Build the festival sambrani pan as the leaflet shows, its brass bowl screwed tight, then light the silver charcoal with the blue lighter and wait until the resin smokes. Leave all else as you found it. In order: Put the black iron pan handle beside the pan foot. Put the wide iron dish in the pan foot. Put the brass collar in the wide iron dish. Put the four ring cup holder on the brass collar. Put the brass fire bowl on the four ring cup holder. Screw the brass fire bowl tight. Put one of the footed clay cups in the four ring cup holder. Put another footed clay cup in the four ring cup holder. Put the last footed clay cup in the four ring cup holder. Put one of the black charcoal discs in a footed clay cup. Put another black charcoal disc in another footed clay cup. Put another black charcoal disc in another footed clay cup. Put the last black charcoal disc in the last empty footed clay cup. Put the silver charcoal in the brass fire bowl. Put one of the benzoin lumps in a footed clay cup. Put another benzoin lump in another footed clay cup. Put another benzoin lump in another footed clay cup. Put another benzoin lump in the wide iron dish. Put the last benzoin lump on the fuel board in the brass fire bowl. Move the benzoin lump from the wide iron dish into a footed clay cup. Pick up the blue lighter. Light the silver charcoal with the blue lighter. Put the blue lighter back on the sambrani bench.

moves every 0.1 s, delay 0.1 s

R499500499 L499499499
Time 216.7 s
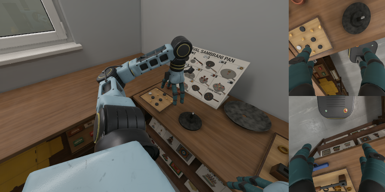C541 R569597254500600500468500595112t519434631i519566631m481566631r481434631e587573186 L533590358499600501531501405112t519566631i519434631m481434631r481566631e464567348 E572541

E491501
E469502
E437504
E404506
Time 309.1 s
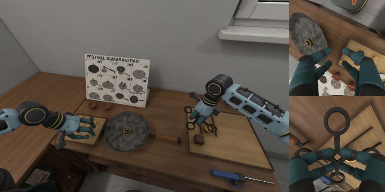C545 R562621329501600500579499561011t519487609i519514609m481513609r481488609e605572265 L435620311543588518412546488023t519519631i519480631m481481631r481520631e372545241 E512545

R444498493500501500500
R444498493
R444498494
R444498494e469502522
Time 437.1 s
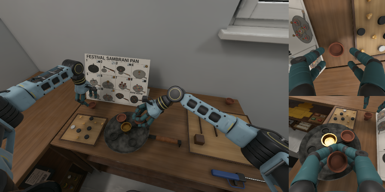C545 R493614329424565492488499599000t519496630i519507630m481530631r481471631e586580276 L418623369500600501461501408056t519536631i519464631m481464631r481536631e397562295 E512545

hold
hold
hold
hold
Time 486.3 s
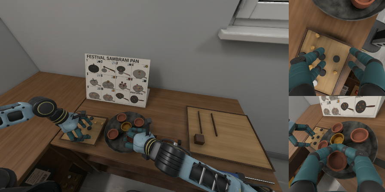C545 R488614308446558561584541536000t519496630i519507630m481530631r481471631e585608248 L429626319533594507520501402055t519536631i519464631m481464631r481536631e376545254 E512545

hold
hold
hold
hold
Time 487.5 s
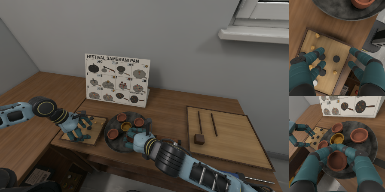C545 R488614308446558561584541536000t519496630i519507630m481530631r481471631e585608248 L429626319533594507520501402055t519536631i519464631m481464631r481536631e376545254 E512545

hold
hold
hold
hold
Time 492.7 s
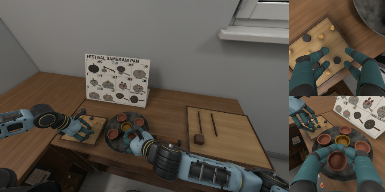C545 R486613307446557561574499567000t519496630i519507630m481530631r481471631e588601257 L428630321525594523567501426035t519526631i519475631m481475631r481525631e375544252 E512545

hold
hold
hold
hold
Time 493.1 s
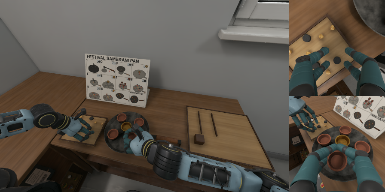C545 R486613307446557561574499567000t519496630i519507630m481530631r481471631e588601257 L428630321525594523567501426035t519526631i519475631m481475631r481525631e375544252 E512545

hold
hold
hold
hold
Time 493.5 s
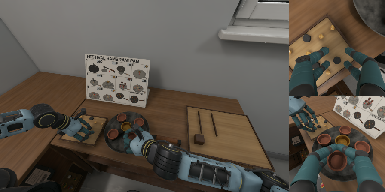C545 R486613307446557561574499567000t519496630i519507630m481530631r481471631e588601257 L428630321525594523567501426035t519526631i519475631m481475631r481525631e375544252 E512545

hold
hold
hold
hold
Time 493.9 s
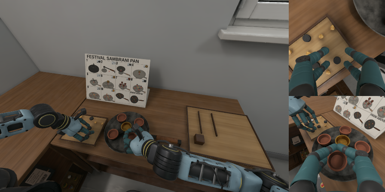C545 R486613307446557561574499567000t519496630i519507630m481530631r481471631e588601257 L428630321525594523567501426035t519526631i519475631m481475631r481525631e375544252 E512545

hold
hold
hold
hold
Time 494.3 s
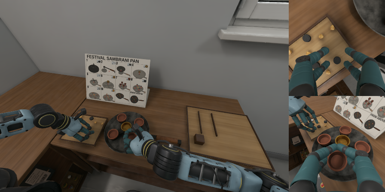C545 R486613307446557561574499567000t519496630i519507630m481530631r481471631e588601257 L428630321525594523567501426035t519526631i519475631m481475631r481525631e375544252 E512545

hold
hold
hold
hold
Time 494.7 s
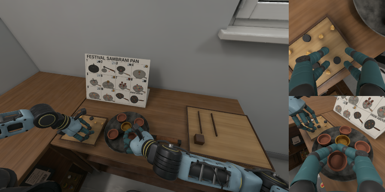C545 R486613307446557561574499567000t519496630i519507630m481530631r481471631e588601257 L428630321525594523567501426035t519526631i519475631m481475631r481525631e375544252 E512545

hold
hold
hold
hold
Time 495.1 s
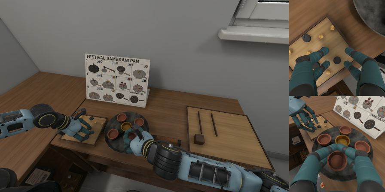C545 R486613307446557561574499567000t519496630i519507630m481530631r481471631e588601257 L428630321525594523567501426035t519526631i519475631m481475631r481525631e375544252 E512545

hold
hold
hold
hold
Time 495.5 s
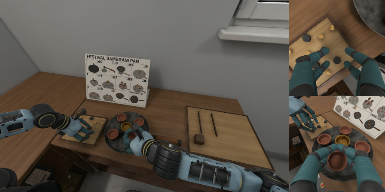C545 R486613307446557561574499567000t519496630i519507630m481530631r481471631e588601257 L428630321525594523567501426035t519526631i519475631m481475631r481525631e375544252 E512545

hold
hold
hold
hold
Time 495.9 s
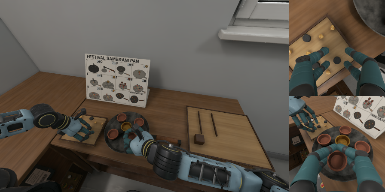C545 R486613307446557561574499567000t519496630i519507630m481530631r481471631e588601257 L428630321525594523567501426035t519526631i519475631m481475631r481525631e375544252 E512545

hold
hold
hold
hold
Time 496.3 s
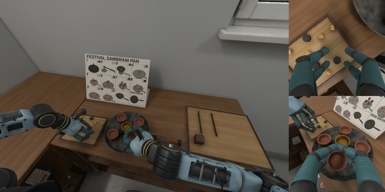C545 R486613307446557561574499567000t519496630i519507630m481530631r481471631e588601257 L428630321525594523567501426035t519526631i519475631m481475631r481525631e375544252 E512545

hold
hold
hold
R501500499
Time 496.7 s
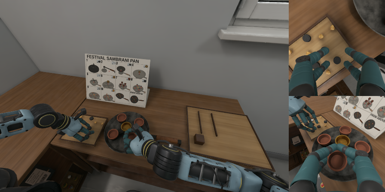C545 R486613307446557561574499567000t519496630i519507630m481530631r481471631e588601257 L428630321525594523567501426035t519526631i519475631m481475631r481525631e375544252 E512545

hold
R501501500
R501503500
R501505500
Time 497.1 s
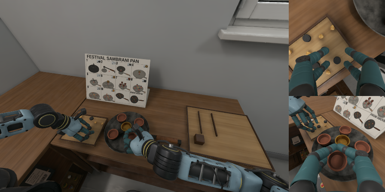C545 R486614307446557561574499567000t519496630i519507630m481530631r481471631e588601257 L428630321525594523567501426035t519526631i519475631m481475631r481525631e375544252 E512545

R501506500
R501506499
R502506499
R501506499
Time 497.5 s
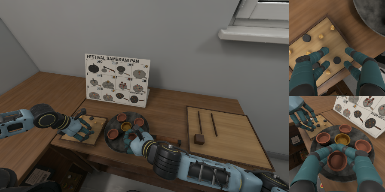C545 R487616307446557561574499567000t519496630i519507630m481530631r481471631e588601256 L428630321525594523567501426035t519526631i519475631m481475631r481525631e375544252 E512545

R501506499
R501507499
R501506499
R501506499
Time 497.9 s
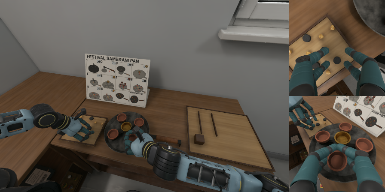C545 R487618307446557561574499567000t519496630i519507630m481530631r481471631e589602255 L428630321525594523567501426035t519526631i519475631m481475631r481525631e375544252 E512545

R501505499
R501504499
R501499499
hold
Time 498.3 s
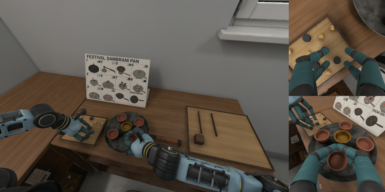C545 R487619307445557561574499567000t519496630i519507630m481530631r481471631e589602255 L428630321525594523567501426035t519526631i519475631m481475631r481525631e375544252 E512545

hold
hold
hold
hold
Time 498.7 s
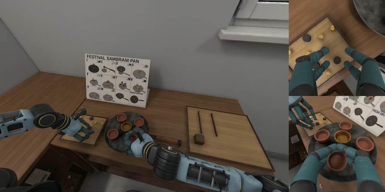C545 R487619307446557561574499567000t519496630i519507630m481530631r481471631e589602255 L428630321525594523567501426035t519526631i519475631m481475631r481525631e375544252 E512545

R500500499
hold
hold
hold
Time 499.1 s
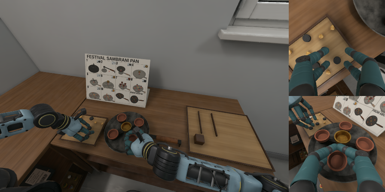C545 R487619307446557561574499567000t519496630i519507630m481530631r481471631e589602255 L428630321525594523567501426035t519526631i519475631m481475631r481525631e375544252 E512545

hold
hold
hold
hold
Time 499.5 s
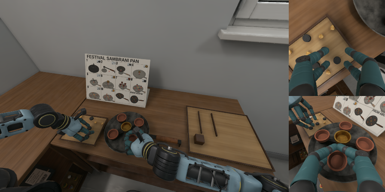C545 R487619307446557561574499567000t519496630i519507630m481530631r481471631e589602255 L428630321525594523567501426035t519526631i519475631m481475631r481525631e375544252 E512545

hold
hold
hold
hold
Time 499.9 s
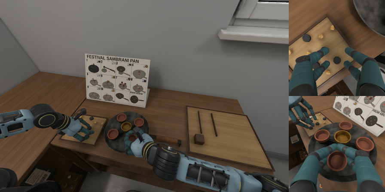C545 R487619307446557561574499567000t519496630i519507630m481530631r481471631e589602255 L428630321525594523567501426035t519526631i519475631m481475631r481525631e375544252 E512545

hold
hold
hold
hold
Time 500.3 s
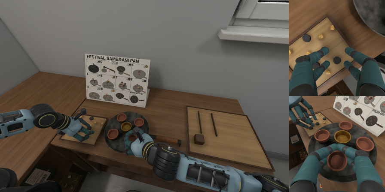C545 R487619307446557561574499567000t519496630i519507630m481530631r481471631e589602255 L428630321525594523567501426035t519526631i519475631m481475631r481525631e375544252 E512545

hold
hold
hold
hold
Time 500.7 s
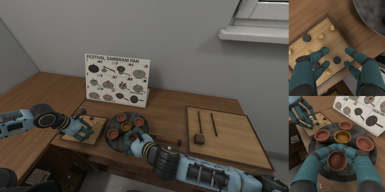C545 R487619307446557561574499567000t519496630i519507630m481530631r481471631e589602255 L428630321525594523567501426035t519526631i519475631m481475631r481525631e375544252 E512545

hold
hold
hold
hold
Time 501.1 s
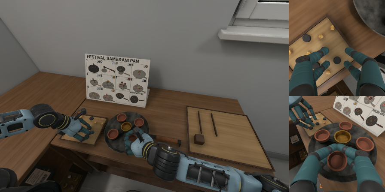C545 R487619307446557561574499567000t519496630i519507630m481530631r481471631e589602255 L428630321525594523567501426035t519526631i519475631m481475631r481525631e375544252 E512545

hold
hold
hold
hold
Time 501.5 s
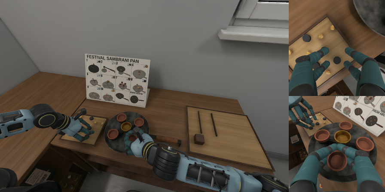C545 R487619307446557561574499567000t519496630i519507630m481530631r481471631e589602255 L428630321525594523567501426035t519526631i519475631m481475631r481525631e375544252 E512545

hold
hold
hold
hold
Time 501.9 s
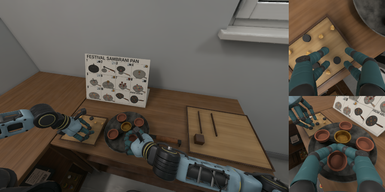C545 R487619307446557561574499567000t519496630i519507630m481530631r481471631e589602255 L428630321525594523567501426035t519526631i519475631m481475631r481525631e375544252 E512545

hold
hold
hold
hold
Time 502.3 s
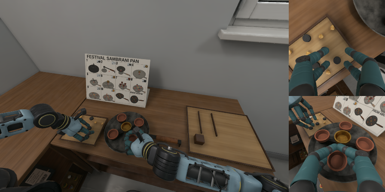C545 R487619307446557561574499567000t519496630i519507630m481530631r481471631e589602255 L428630321525594523567501426035t519526631i519475631m481475631r481525631e375544252 E512545

hold
hold
hold
hold
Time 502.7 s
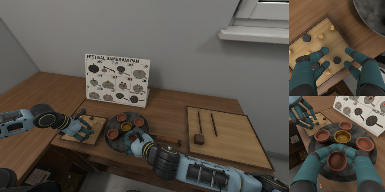C545 R487619307446557561574499567000t519496630i519507630m481530631r481471631e589602255 L428630321525594523567501426035t519526631i519475631m481475631r481525631e375544252 E512545

hold
hold
hold
hold
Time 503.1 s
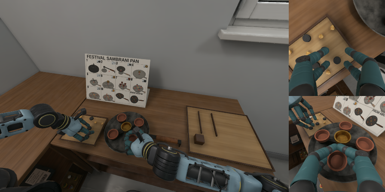C545 R487619307446557561574499567000t519496630i519507630m481530631r481471631e589602255 L428630321525594523567501426035t519526631i519475631m481475631r481525631e375544252 E512545

hold
Rt500500499i500496497m500489498r500511498
Rt500480502i500516501m500501500r500499500
Rt500466501i500532501m500509500r500489500
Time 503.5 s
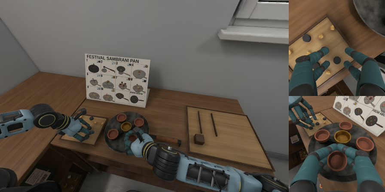C545 R487619307446557561574499567001t519491631i519508630m481531631r481471631e589602255 L428630321525594523567501426035t519526631i519475631m481475631r481525631e375544252 E512545

Rt500468501i500533501m500511500r500487500
Rm500510500
Rm500505500
Rr500498500
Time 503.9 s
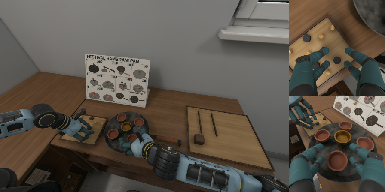C545 R487619307446557561574499567062t519460632i519538631m481541631r481460631e589602255 L428630321525594523567501426035t519526631i519475631m481475631r481525631e375544252 E512545

hold
hold
R501499499
R501493499
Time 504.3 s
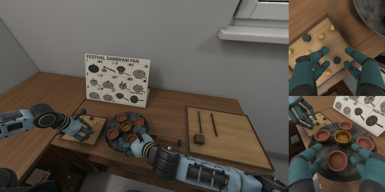C545 R487619307446557561574499567065t519459632i519541631m481541631r481459631e589602255 L428630321525594523567501426035t519526631i519475631m481475631r481525631e375544252 E512545

R501485498 L501500499
R505473498499499500500
R511465497499499498500 L501501499
R524467496497496495500e518478513 L501501499
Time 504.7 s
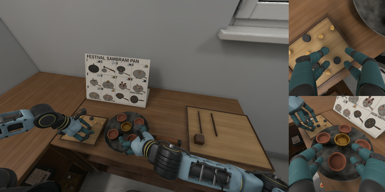C545 R488612307445558560574499567065t519459632i519541631m481541631r481459631e589601257 L428630321525594523567501426035t519526631i519475631m481475631r481525631e375544252 E512545

R538474494495493490500e530470510 L501502499
R549481492493491487500e540464504
R555485491492490486500 L501502499
R557488491492490486500
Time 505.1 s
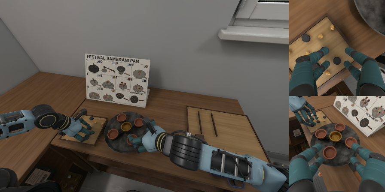C545 R499606305448566553568495573065t519459632i519541631m481541631r481459631e597593259 L428631321525594523567501426035t519526631i519475631m481475631r481525631e375544253 E512545

R557489490492489486500 L501502499
R556494489491489485500 L501502499
R555500488491489484500 L501502499
R555506486491489484500 L501502499
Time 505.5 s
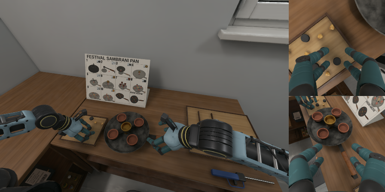C545 R518603302454579541558492581065t519459632i519541631m481541631r481459631e610582254 L428632322525594524567501426035t519526631i519475631m481475631r481525631e375544253 E512545

R555510485491489484500 L501502499
R555512485491489484500 L500502499
R556513485491489483500 L500502499
R556513485491489483500 L500502499
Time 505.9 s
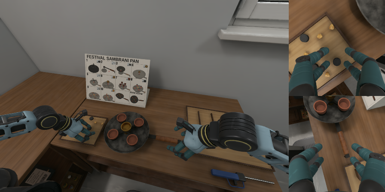C545 R535606297464589528546491588065t519459632i519541631m481541631r481459631e619573245 L428633322525594523567501426035t519526631i519475631m481475631r481525631e375544254 E512545

R556513484491489483500 L501502499
R556513484490489484500 L501502499
R556513484490489484500 L501502499
R554513485491489484500 L500502499
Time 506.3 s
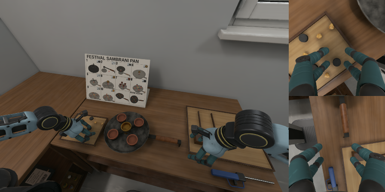C545 R556611291480597513532493595065t519459632i519541631m481541631r481459631e624566234 L428634322525594523567501426035t519526631i519475631m481475631r481525631e375545254 E512545

R551513485492490484500
R544512487493491486500 L500501499
R537510489494493488500
R528508492495495491500 L500501499
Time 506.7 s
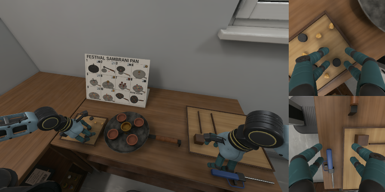C545 R571615287495600504520497598065t519459632i519541631m481541631r481459631e626562228 L428634321525594523567501426035t519526631i519475631m481475631r481525631e375545254 E512545

R519505494496497494500
R511503496498498496500
hold
hold
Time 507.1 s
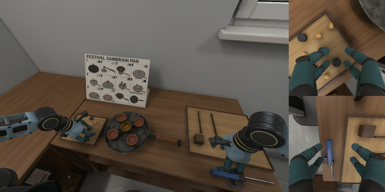C545 R576617286500600501518499598065t519459632i519541631m481541631r481459631e626562227 L428635321525594523567501426035t519526631i519475631m481475631r481525631e375545255 E512545

hold
hold
hold
hold
